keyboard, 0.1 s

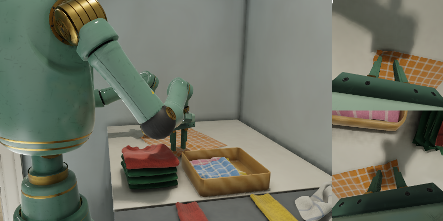R 47 387 1036, -1 100 3, -86 1 -51, 32. L -72 387 1233, 2 100 1, 86 -2 51, 32. Base. Camera 1222, 0 24 97, 100 -1 0

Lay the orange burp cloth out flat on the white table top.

R> f2 L> f2
